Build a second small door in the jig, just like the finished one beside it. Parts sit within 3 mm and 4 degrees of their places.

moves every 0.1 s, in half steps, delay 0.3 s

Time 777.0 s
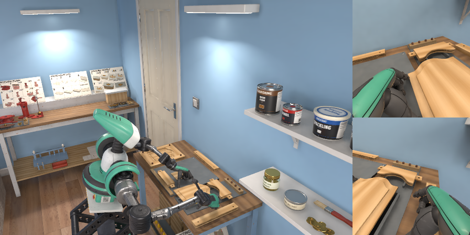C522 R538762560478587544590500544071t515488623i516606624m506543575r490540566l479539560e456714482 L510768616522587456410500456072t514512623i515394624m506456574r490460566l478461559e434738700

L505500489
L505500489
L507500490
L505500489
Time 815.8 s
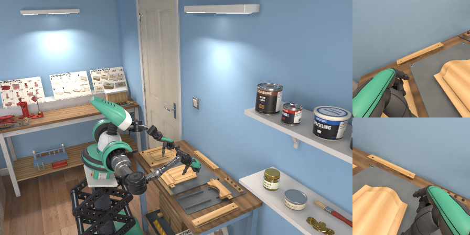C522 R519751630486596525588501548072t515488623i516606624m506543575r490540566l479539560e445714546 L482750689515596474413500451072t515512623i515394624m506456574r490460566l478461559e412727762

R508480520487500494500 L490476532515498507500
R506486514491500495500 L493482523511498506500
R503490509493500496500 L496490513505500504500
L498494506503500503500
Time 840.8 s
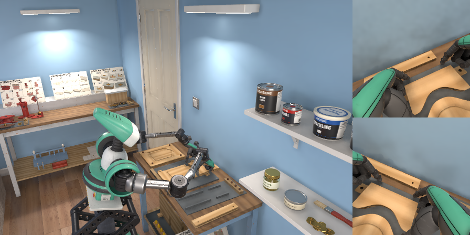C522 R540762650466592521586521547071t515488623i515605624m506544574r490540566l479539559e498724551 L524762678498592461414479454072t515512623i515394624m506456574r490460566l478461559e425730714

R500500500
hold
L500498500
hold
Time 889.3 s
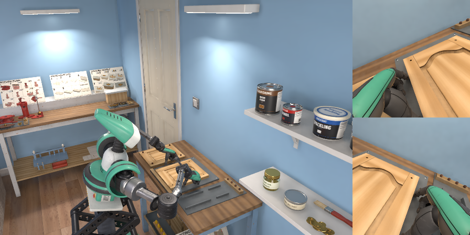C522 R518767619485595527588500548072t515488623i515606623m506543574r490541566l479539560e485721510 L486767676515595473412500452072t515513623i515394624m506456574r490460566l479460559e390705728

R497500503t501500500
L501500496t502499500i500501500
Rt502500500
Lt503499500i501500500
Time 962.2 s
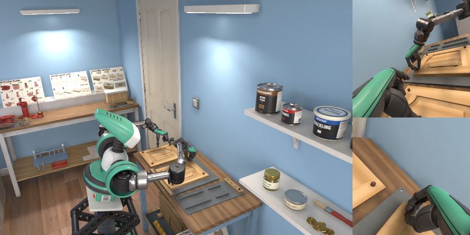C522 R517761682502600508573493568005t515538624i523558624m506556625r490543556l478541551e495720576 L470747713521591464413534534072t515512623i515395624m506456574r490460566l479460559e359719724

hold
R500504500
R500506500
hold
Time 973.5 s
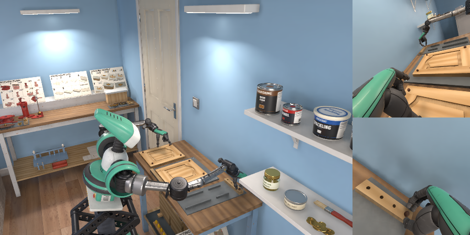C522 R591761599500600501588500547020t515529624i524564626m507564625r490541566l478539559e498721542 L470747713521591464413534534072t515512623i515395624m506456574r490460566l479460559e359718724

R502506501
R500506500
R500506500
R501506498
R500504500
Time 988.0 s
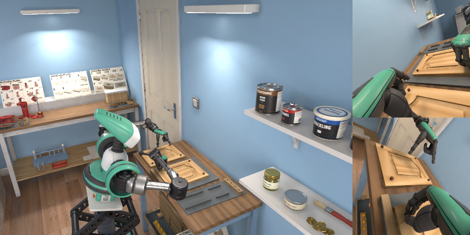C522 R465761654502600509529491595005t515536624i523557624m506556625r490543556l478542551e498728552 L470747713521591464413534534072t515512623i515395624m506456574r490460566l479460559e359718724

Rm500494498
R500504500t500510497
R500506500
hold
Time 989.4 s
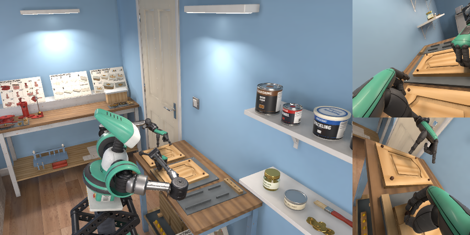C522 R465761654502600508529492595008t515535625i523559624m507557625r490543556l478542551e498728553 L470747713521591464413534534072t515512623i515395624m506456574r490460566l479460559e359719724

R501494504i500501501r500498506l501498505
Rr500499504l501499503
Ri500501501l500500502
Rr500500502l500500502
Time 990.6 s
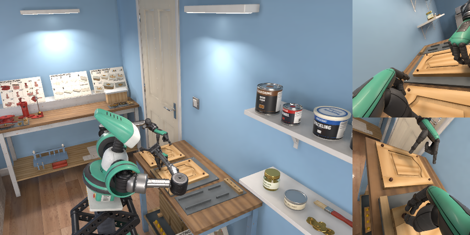C522 R465758655500600500529499596003t515538625i524556626m507556625r490540566l479539560e498725557 L470747713521591464413534534072t515512623i515395624m506456574r490460566l479460559e359718724

Rt501513495i498493497m499493497r500500497l500500498
Rt502520492i498490496m499491495l501500497
Rt502521491i498489496m499490495r500500497
Ri497490496r500500497l501500497
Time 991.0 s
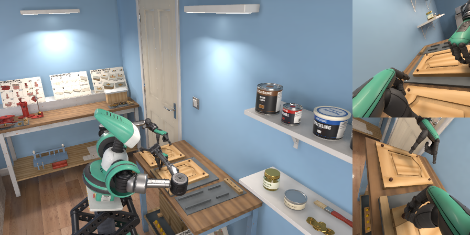C522 R465758655500600501529499596000t515542624i523551626m506551625r490540566l479539559e498725557 L470747713521591464413534534072t515512623i515395624m506456574r490460566l479460559e359718724

R500504500t502517493i497491496m499492496r500500497
R500510500t502516493r500500497l500500498
R501514498t502517493r500500497l500500498
R501516498l500501498
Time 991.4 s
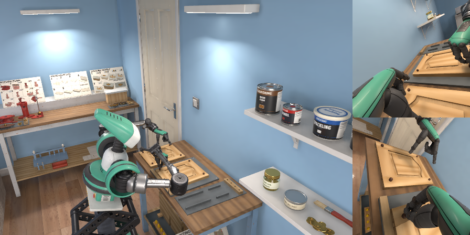C522 R465758655500600501529499596000t515545624i524550625m506550625r490540562l480539556e498725557 L470747713521591464413534534072t515512623i515395624m506456574r490460566l479460559e359718724

R500516500r500501498
R500516500t501515493l500501499
R500516500r500501499l500501499
R500514500r500501499
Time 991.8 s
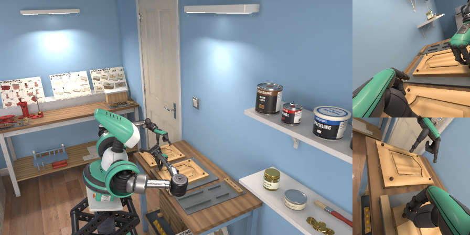C522 R465759655500600501529499596000t516546623i525550625m506550625r490540559l479539553e498726557 L470747713521591464413534534072t515512623i515395624m506456574r490460566l479460559e359718724

R500514500t502517493l500501499
R500518500m499491495r499501499
Ri496491496r499501499l500501499
R500520500t502516493m499492495
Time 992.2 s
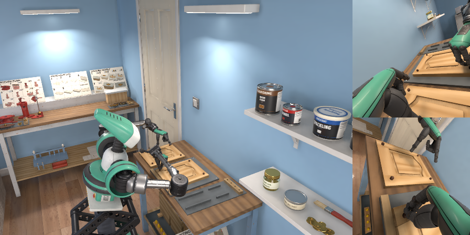C522 R465760655500600501529499596000t516545623i525550625m506550625r490541558l479540552e498726557 L470747713521591464413534534072t515512623i515395624m506456574r490460566l479460559e359718724

Rt501515494m499492496
Rt502516493r500501500
Rt502517493m499491496
Rt502515493
Rt502515494i498490496m498492495
Rt501513494i498491496m498492495l500500501
Rt501515494i498490496
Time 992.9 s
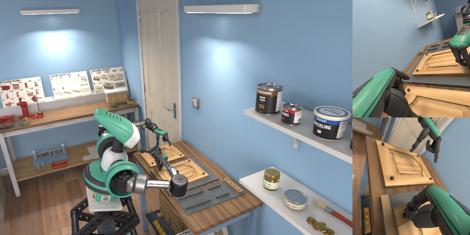C522 R465760655501600501529499596000t515546623i523551626m507551625r490543557l478542551e498727557 L470747713521591464413534535072t515512623i515395624m506456574r490460566l479460559e359718724

Rt502518492i497489495m499491495
Rr500500499l500500499
R502520501i496490496m500491495
hold
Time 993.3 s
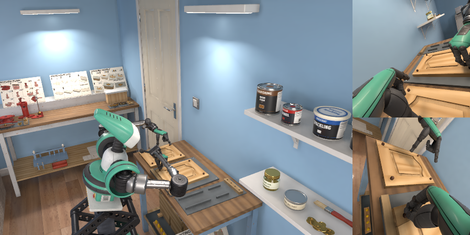C522 R465760655501600501529499596000t515546623i525550625m506550625r490543557l478542552e498727557 L470747713521591464413534535072t515512623i515395624m506456574r490460566l479460559e359718724

hold
Rt502514494i496491496m500493496
Rt501513494
Rt501512495i497491497m499494497l501500501
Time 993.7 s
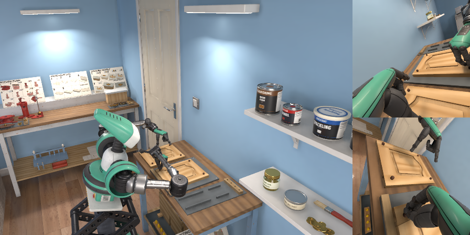C522 R465760654501600501529499596000t516548623i525551625m506549624r490543556l478542551e498727556 L470747713521591464413534535072t515512623i515395624m506456574r490460566l479460559e359718724

Ri497491496r500500501
Rt501511495i497491496
Rt501510496m499495497
Rt501514494i497490496m499493496
Rt502516493i497489496m499492496
R501518502t502517493r500500499
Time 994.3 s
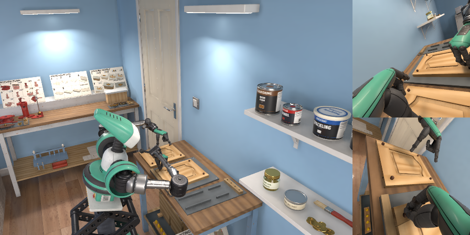C522 R465760655501600501529499596000t516547623i524551626m506549624r490543557l478542552e498727556 L470747713521591464413534535072t515512623i515395624m506456574r490460566l479460559e359718724

R501510502t502515494m500493496
R501498502t501512495i497492496m500495497
R499488502t501508497i497493497m500496498r500500501
R499478502l500499501
R498472499t501512495i497491497m500494497
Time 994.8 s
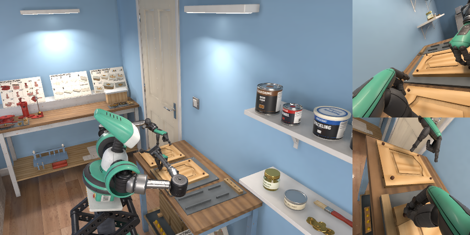C522 R465760655500600501529499596000t516548623i525551626m506548624r490543557l478542552e498727556 L470747713521591464413534534072t515512623i515395624m506456574r490460566l479460559e359718724

R499474498t501511495
R500484500t501510496i497491496m500495497
Rt500507497i498493497m500497498
Rr500499501l501500501
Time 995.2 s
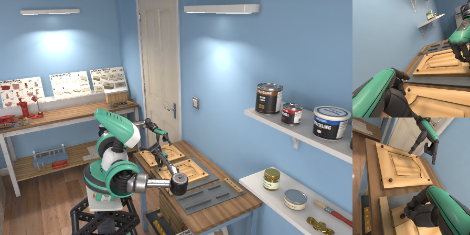C522 R465756655500600501529499596000t516548623i524552626m506548624r490543558l478541552e498725557 L470747713521591464413534534072t515512623i515395624m506456574r490460566l479460559e359719724

Rt501510495i497491496m500495497
Rt501512495m499494497
R503498497t500504499i499498499m500501500
R508496492502500501500t499477505i502520504m502526505r500500502l501499502
R516490486t498453504i503543502m501550503r500500504l500499504
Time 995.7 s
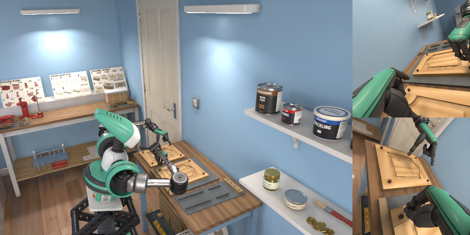C522 R465754655500600501529499596000t516548623i524552626m506549624r490542559l479541553e498724558 L470747713521591464413534534072t515512623i515395624m506456574r490460566l479460559e359718724

R525486478503500503500t498450502i499547498m501552500r500499504l500499503
R535480472505500504500t500459495i498529496m499533496r500500502
R543478466505500504500i497517496m499514497r500500502l500500502
R549476460507498504500t500489497i499510497r500500502
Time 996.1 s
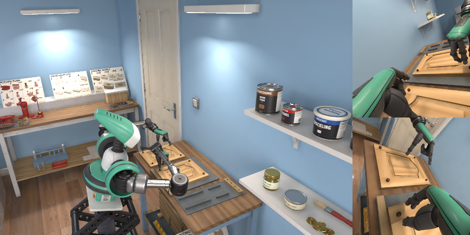C522 R467753653500600502529498596050t514518628i527581629m508584629r490541562l479540556e499724555 L470747713521591464413534534072t515512623i515395624m506456574r490460566l479460559e359718724

R552474456507498504500t500496499e490496424
R552478454507500504500r500500502l500500501
R554482455507500504500r500499501
R555488453507498506500r500499501
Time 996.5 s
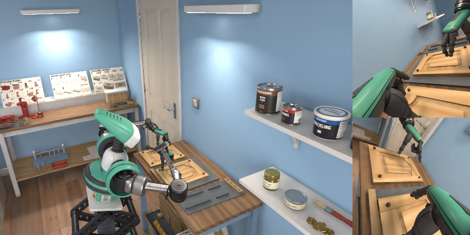C522 R477748645497600507528494596096t515488623i524603625m506606626r490541564l479539558e498724542 L470747713521591464413534534072t515512623i515395624m506456574r490460566l479460559e359718724

R555492451507498504500
R556494449505500504500
R554494449505500504500
R553494451507500504500
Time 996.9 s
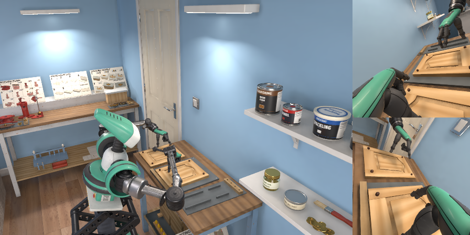C522 R486745636494599512528490596096t515488623i524604625m506606626r490540566l478539559e494724527 L470747713521591464413534534072t515512623i515395624m506456574r490460566l479460559e359718724

R556496449507500504500
R556496449507498504500
R556496449507498506500e473492461
R555496451507500506500
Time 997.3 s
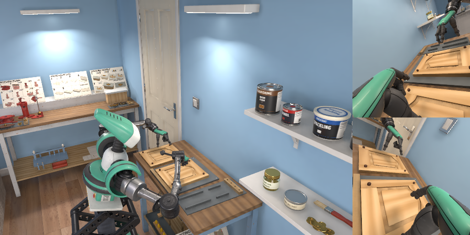C522 R499743624492598518528485595096t515488623i524604625m506606626r490540566l478539559e487725514 L470747713521591464413534534072t515512623i515395624m506456574r490460566l479460559e359718724

R555496451507500504500
R554496449505500504500
R554496449505500504500
R551496450507498504500
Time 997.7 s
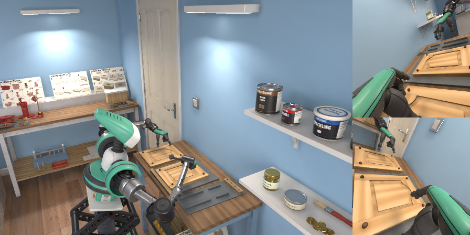C522 R511742613488597523528481594096t515488623i524604625m506606626r490540566l478539559e481724505 L470747713521591464413534534072t515512623i515395624m506456574r490460566l479460559e359718724

R550498454507498504500
R545498459505500504500
R537498465503500503500
R531498471504500501500
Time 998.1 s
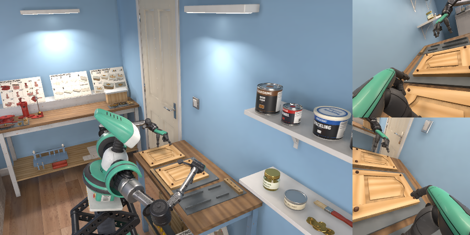C522 R521741603486595527528478593096t515488623i524604625m506606626r490540566l478539559e477724501 L470747713521591464413534534072t515512623i515395624m506456574r490460566l479460559e359718724

R525500476504500501500
R520500481
R515498485
R508498492
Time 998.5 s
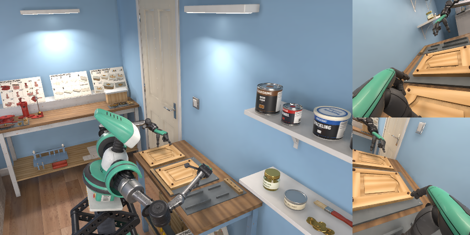C522 R530741595484594531528474592096t515488623i524604625m506606626r490540566l478539559e476724500 L470747713521591464413534534072t515512623i515395624m506456574r490460566l479460559e359718724

hold
hold
hold
hold
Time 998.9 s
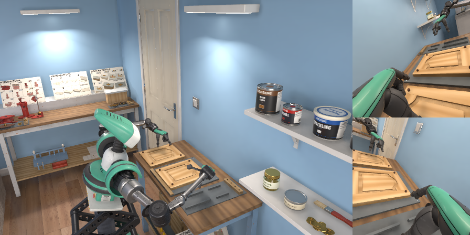C522 R532741592483593532528474592096t515488623i524604625m506606626r490540566l478539559e476724500 L470747713521591464413534534072t515512623i515395624m506456574r490460566l479460559e359718724

hold
hold
hold
hold
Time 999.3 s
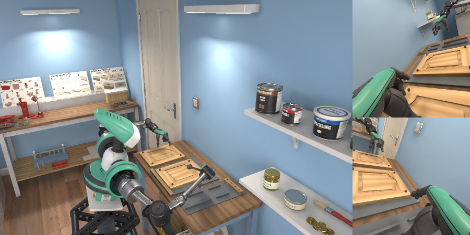C522 R532741592483593532528474592096t515488623i524604625m506606626r490540566l478539559e476724500 L470747713521591464413534534072t515512623i515395624m506456574r490460566l479460559e359718724

hold
hold
hold
hold
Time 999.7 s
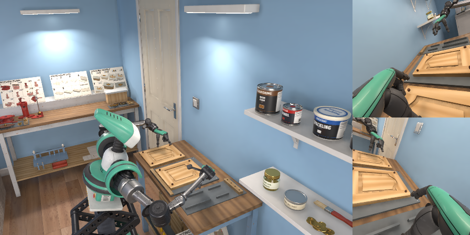C522 R532741592483593532528474592096t515488623i524604625m506606626r490540566l478539559e476724500 L470747713521591464413534534072t515512623i515395624m506456574r490460566l479460559e359718724

done
